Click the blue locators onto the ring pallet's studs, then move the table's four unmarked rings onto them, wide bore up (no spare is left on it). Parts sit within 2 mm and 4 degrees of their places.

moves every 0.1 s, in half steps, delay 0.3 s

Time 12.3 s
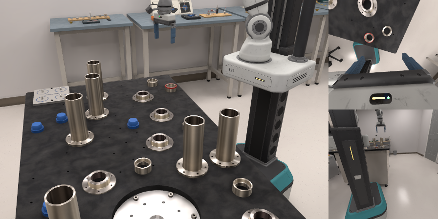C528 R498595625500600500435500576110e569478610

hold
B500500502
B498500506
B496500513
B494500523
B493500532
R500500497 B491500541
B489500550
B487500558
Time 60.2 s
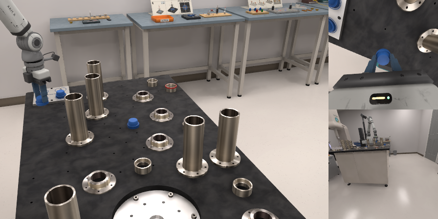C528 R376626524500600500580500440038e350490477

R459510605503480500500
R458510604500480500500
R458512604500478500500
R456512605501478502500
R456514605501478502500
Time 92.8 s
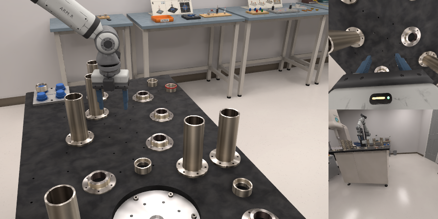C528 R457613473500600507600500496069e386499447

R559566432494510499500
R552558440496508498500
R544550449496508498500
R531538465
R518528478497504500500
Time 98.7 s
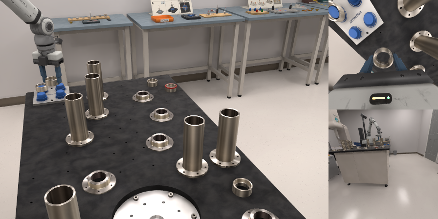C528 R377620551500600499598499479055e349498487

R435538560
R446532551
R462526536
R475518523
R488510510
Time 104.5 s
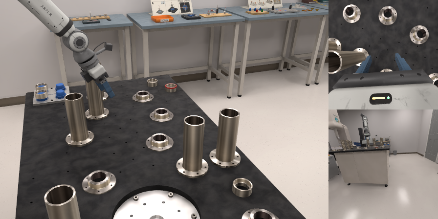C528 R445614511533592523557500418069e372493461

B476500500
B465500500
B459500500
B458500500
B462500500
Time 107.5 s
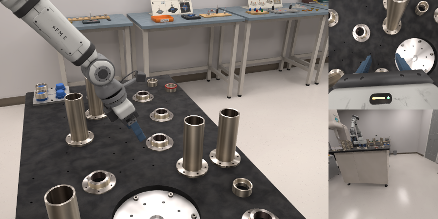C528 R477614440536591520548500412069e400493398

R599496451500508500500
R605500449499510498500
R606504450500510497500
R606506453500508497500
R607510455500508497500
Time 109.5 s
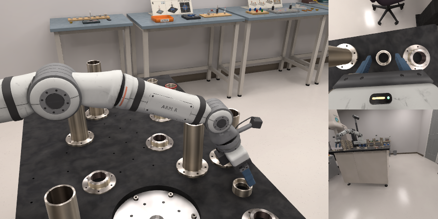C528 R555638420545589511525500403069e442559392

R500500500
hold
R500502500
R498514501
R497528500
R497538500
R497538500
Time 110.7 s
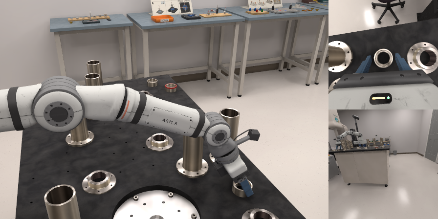C528 R555647421545589512525500403069e443566392

R500502500500500500490
R500502500500500500490
R500502500498500501490
hold
hold
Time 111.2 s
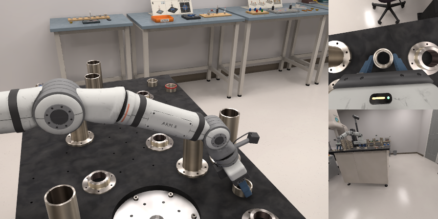C528 R555649420545588512525500403056e443567392

hold
R500476500500500500500
R498446501500498500500
R498410504500496500500
R492394506500492500500
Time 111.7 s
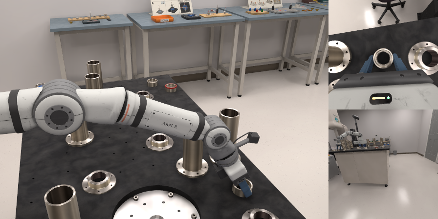C528 R555649420545588512525500403056e443568392

R487386513500490500500
R478386518500490500500
R469388525500492500500
R457394532500490500500
R444406542500490500500
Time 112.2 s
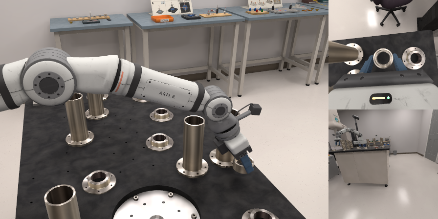C528 R553626422544588514530500405056e441551392

R433420551500490500500
R424436559500490500500
R416452565500490500500
R410468567500490500500
R408480571498490501500
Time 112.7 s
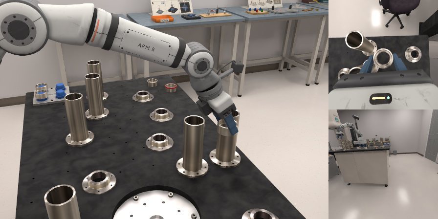C528 R540602432544588518538500408056e431526394

R408486571500490503500
R408488571501490502500
R406490571500490500500
R407490572500490500500
R408492574500490500500
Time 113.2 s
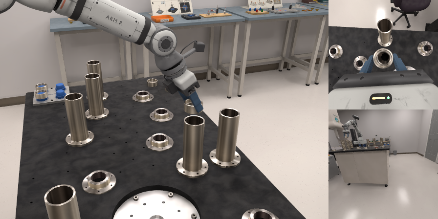C528 R517595450542588521546500411056e417509400

R410492573501490502500
R410490573500490500500
R408490574500490500500
R408490574500490500500
R410492573501490502500
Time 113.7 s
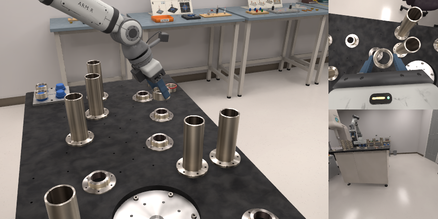C528 R493593469540588525554500416056e404499406

R411490574501490502500
R411492574500490500500
R409494576500490500500
R411496577500488500500
R413496577500488500500
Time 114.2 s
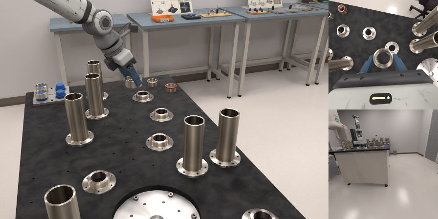C528 R470591488537588529561500420056e392495413

R415500579500490500500
R415504579500490500500
R413506580501490502500
R415508579501490502500
R415508579500488500500
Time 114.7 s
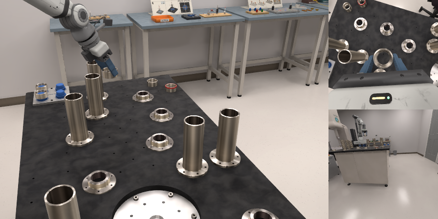C528 R448591507535588531568500426056e383495420

R416512581500488500500
R416514581500490500500
R417514582503490500500
R417514582502488499500
R419518581500488500500
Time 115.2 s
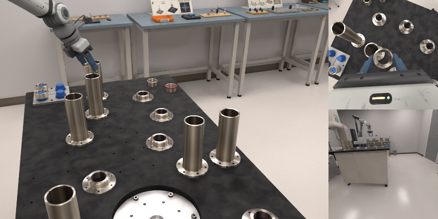C528 R426594528531588534574500433056e375499431

R420520582500490500500
R422524581501490502500
R420526580501488502500
R422532578502488499500
R422538578502490499500
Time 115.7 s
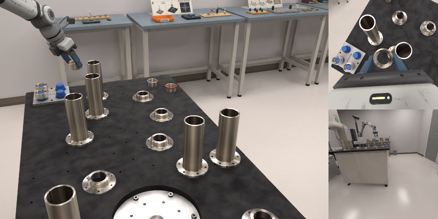C528 R405599549528588537580500440056e367509443

R425548576500490500500
R431556571501488502500
R439570562503488500500
R447578553503490500500
R463580537500490500500
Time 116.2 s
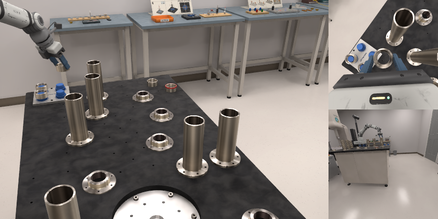C528 R385609569525589539585500448056e359527457

R478574523500492500500
R490556510502494499500
R497536505503496500500
R498518501
R502510499
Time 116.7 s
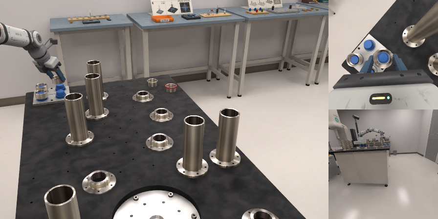C528 R375629580521589541589500455056e354551465

hold
hold
hold
hold
hold
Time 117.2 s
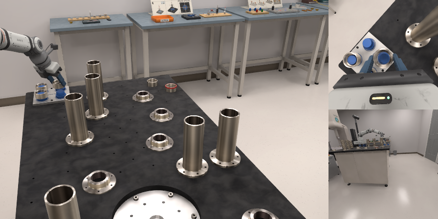C528 R375633580520588543590500456056e354555466

hold
R499496498
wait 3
R502510499
R502520499
R503528500
R501526502
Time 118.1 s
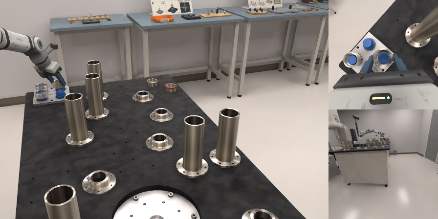C528 R375633580520588543590500456056e354554466

R500524500
R499522498
R499518498
R500514500
R500510500
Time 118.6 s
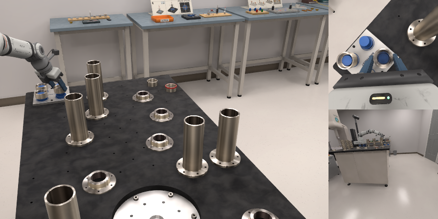C528 R375640580520588542590500456056e355559467

R500506500500500500514
hold
hold
hold
hold
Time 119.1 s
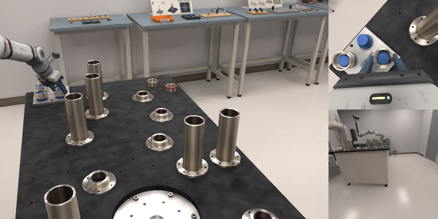C528 R375643580520588542590500456056e355562467

hold
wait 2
R499474498
R492448496500498500500
R475424494500494500500
R465426492500492500500
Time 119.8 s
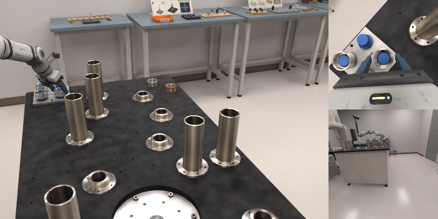C528 R375643580520588542590500456070e355562467

R489450499500490500500
R522482502500490500500
R532512505498490501500
R517522505500492500500
R503518500
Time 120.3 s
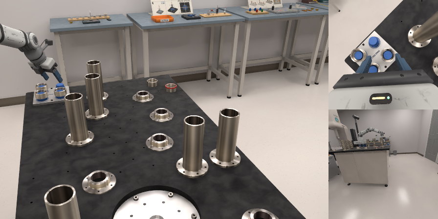C528 R371628579518588544592500462070e353548465

R502512499
hold
hold
hold
R502514499
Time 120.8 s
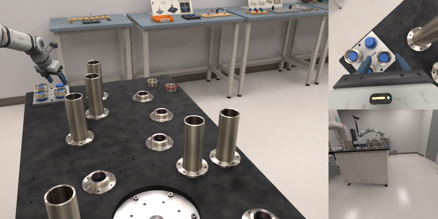C528 R375631580516588545594500466070e356552465

R503530500
R503544500
R501542502
R500538500
R500528500500500500460
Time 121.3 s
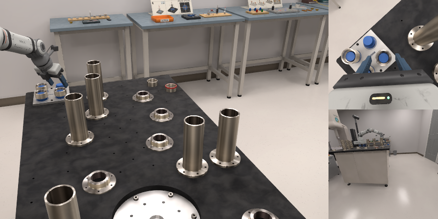C528 R375635580516588545594500466070e356554466

R500518500500500500460
R500508500500500500460
R500502500500500500460
R500500500500500500460
R500500500500500500490
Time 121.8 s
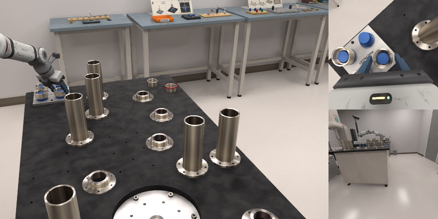C528 R375643580516588545594500466061e356560467

R500500500500500500490
R500500500500500500490
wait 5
R500502500
hold
hold
R505478496500502500500
R510452490500508500500
R529428469500520500500
R552424443500532500500
R558428425500536500500
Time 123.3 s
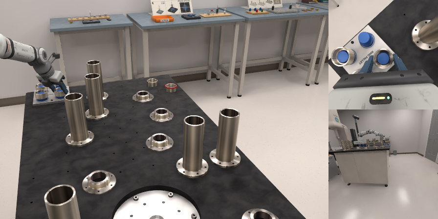C528 R375643580516588544594500466055e356560467

R558440415499538498500
R556456404499538498500
R557472398500536500500
R557496395498534501500
R556512401498532501500
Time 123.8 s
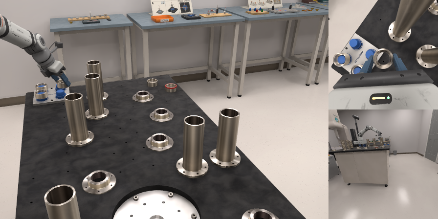C528 R386626566527588539582500443055e359534460

R551526413500528500500
R543528429500522500500
R528528449499516498500
R518522468499512498500
R507514484
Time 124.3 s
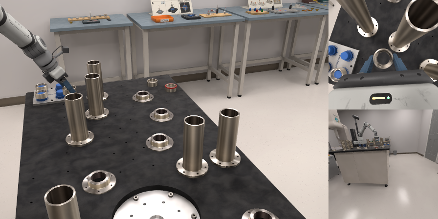C528 R400626541536588530563501422055e363519451

R503504495
hold
hold
hold
B502500500
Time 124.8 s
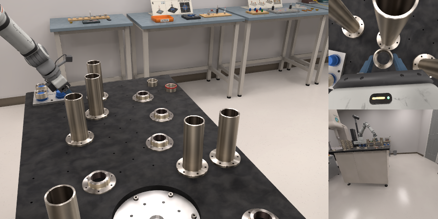C528 R405631534539588526556500417055e365518450

B505500500
B509500500
B513500500
B517500500
B520500500
B524500501
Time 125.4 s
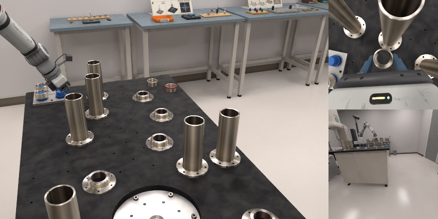C528 R404631536539588526556500417055e365518452

B528500501
B531500501
B534500501
B537500501
B540500502
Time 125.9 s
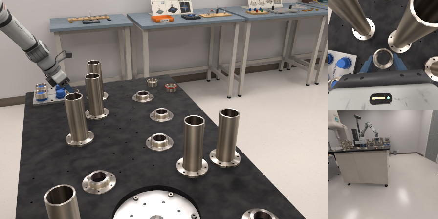C528 R400631548539588526556500417055e361518463

B543500502
B545500502
B547500502
B549500502
B551501503
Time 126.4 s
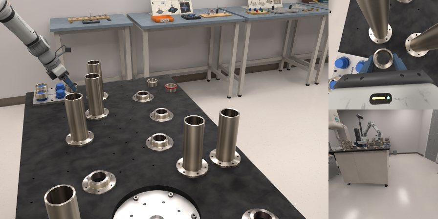C528 R394631567539588526556500417055e356518481

B552501503
B552501502
B553501501
B554501500
B554501500
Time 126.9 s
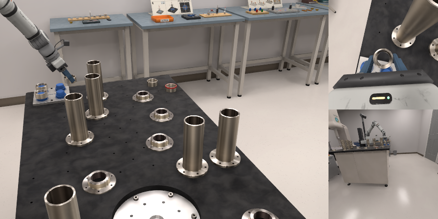C528 R385631592539588527557500418055e348518505

B553501499
B553501499
B552501498
B551501498
B550501498
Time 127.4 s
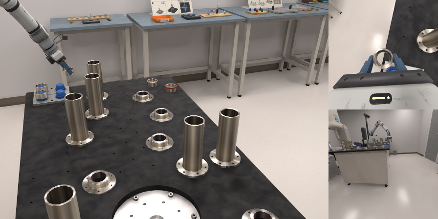C528 R376631618539588527557500418055e339518531

B549501498
B547501499
B544501499
B541501498
B539501498
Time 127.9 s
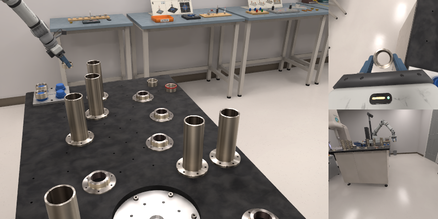C528 R368631642539588527557500418055e331518556

B536501498
B533501498
B530501497
B527501496
B523501496
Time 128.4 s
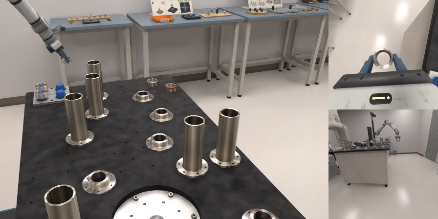C528 R361631662539588527558500418055e324518576

B519501496
B515501496
B512501496
B508501496
hold
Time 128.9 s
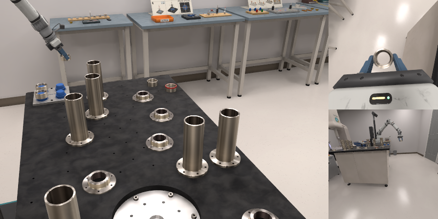C528 R357631673539588527558500418055e319518588

hold
hold
hold
hold
R522496490500502500514 B500500500
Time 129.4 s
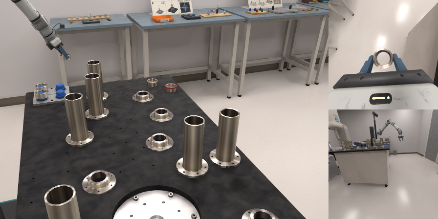C528 R356631676539588527558500418055e318518591

R545492479
R572494468500502500500
R587498461500504500500
R599504457500504500500
R600506455500504500500
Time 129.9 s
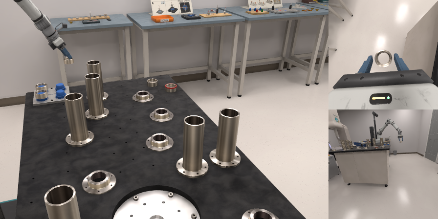C528 R362630673539588527557500418066e321517590

R600506455500504500500
R600506455500506500500
R603506456500506500500
R601506457500504500500
R603502458500504500500
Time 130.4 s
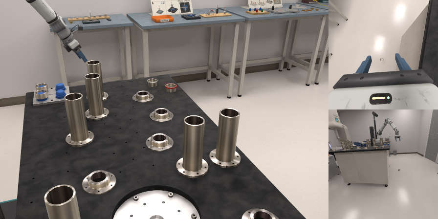C528 R387631662540588526554500416069e334517585

R604500460500504500500
R604500460500504500500
R602498461500504500500
R601498460502504499500
R601502457502504499500
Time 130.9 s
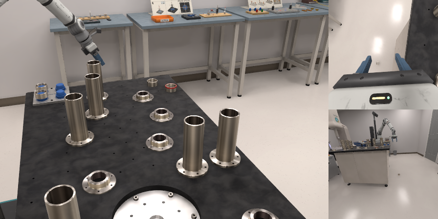C528 R413632652540588524551500414069e348520580

R602504454500504500500
R600506453499504498500
R599506454499504498500
R599508454500504500500
R600508453500504500500
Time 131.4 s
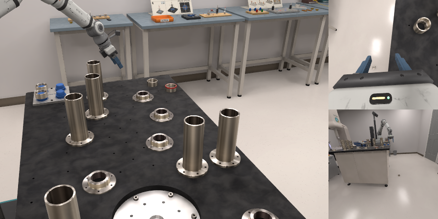C528 R439633641541589523548500412069e361526574

R599510451500504500500
R598510452502504499500
R593510456
R582510462500502500500
R566510470499502498500
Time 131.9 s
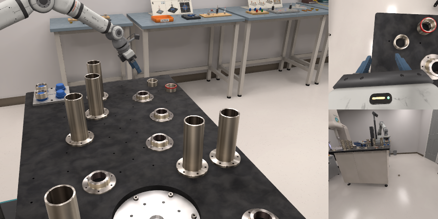C528 R465635629541589521545500411069e374537567

R545510479
R527508486
R514506492500502500500
R506502498
hold
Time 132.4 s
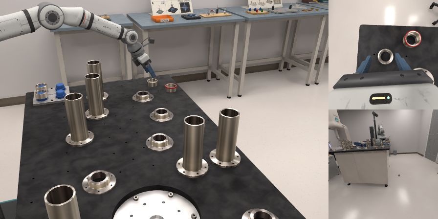C528 R482638620542588520544500410069e383553562

R501498502
R500500500
hold
R500502500
R500512500
